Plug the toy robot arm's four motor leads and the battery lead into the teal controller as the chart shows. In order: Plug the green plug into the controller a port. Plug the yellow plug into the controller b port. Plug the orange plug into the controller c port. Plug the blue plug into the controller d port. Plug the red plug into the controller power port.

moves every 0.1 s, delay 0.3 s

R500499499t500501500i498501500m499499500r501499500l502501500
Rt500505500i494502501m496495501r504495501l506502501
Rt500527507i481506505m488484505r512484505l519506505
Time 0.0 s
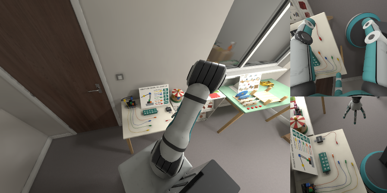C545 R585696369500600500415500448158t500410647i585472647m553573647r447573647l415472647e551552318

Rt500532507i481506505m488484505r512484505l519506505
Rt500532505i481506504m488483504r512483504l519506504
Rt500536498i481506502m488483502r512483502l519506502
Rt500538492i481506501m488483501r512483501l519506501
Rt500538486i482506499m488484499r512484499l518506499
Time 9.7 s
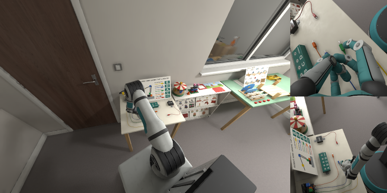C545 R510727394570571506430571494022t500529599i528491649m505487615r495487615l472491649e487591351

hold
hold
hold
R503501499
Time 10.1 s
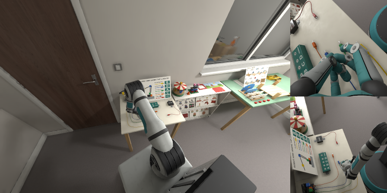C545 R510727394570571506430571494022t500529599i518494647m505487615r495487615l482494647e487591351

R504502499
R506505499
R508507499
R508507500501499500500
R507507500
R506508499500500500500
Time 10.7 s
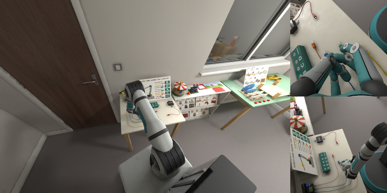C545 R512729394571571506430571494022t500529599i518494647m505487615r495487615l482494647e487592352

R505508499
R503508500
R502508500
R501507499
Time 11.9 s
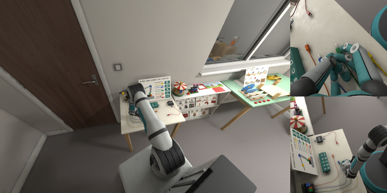C545 R515736393571571506430571494022t500529598i518494647m505487615r495487615l482494647e488598354

R501501500
R501501499
hold
R501500499
R501501499
hold
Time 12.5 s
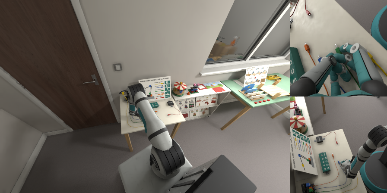C545 R515737393571571506430571494022t500529599i518494647m505487615r495487615l482494647e488599354

R501500500
R501500500
hold
R501500500
hold
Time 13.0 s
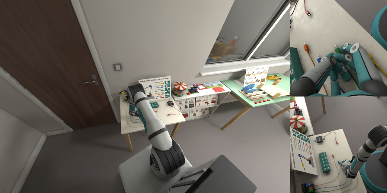C545 R515738393571571506430571494022t500529598i518494647m505487615r495487615l482494647e488599354

R501501500
hold
R500501500
hold
hold
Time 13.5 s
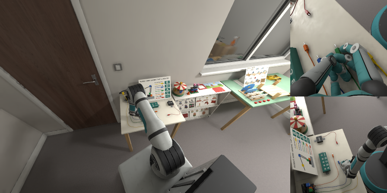C545 R516738393571571506430571494022t500529599i518494647m505487615r495487615l482494647e488600355

R501500499
R501501499
hold
R501499500i500501500l500501500
Ri500502500l501502500
hold
Rl500501500
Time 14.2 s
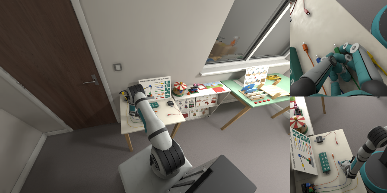C545 R515739394571571506430571494022t500529599i517494647m505487615r495487615l482494647e488600355

hold
Rl500501499
Ri492503500l508503500
hold
Rl506503500
Ri499503500l501503500
Ri501503500l499504500
Ri502503500l498504500
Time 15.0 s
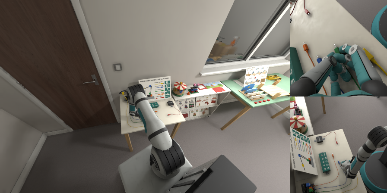C545 R515738394571570506430571494022t500529599i514495648m505487615r495487615l487495648e488600355

Ri503503501l497504501
Ri504503501l496504501
hold
hold
R501501499
R501500499
R501500499
R501500499
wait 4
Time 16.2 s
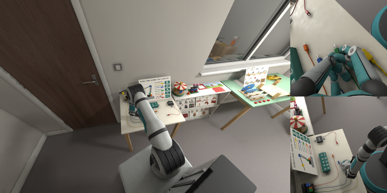C545 R515738393571570506430571494022t500529599i515496648m505487615r495487615l486496649e488600355

R501500500
hold
hold
hold
Ri483504490l517504490
hold
Ri485503492l515504492
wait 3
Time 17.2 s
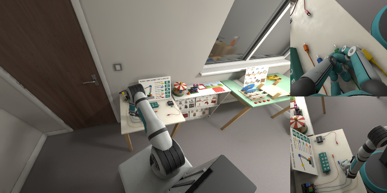C545 R515738393571570506430571494022t500529598i512498647m505487615r495487615l489498647e488600355

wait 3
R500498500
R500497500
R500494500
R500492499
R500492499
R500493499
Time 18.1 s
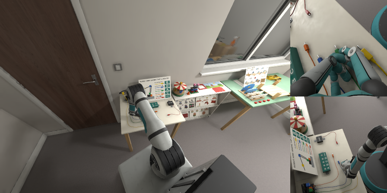C545 R515737394571571506430571494022t500529599i511499647m505487615r495487615l489499647e488599354

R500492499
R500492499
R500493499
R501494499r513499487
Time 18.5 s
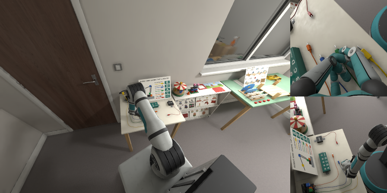C545 R515734393571571506430571494022t500529598i511499647m505487615r495487615l488499647e488596354

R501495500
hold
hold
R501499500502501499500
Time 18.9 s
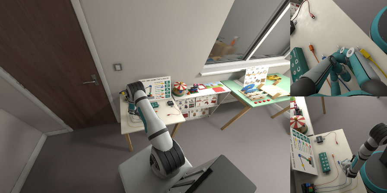C545 R515732393571571506430571494022t500529599i506498644m505487615r495487615l494499645e488594353

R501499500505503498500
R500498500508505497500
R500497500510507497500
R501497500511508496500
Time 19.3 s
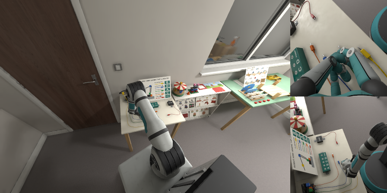C545 R515731393571570507430571495022t500529598i506498644m505487615r495487615l494499645e488594353

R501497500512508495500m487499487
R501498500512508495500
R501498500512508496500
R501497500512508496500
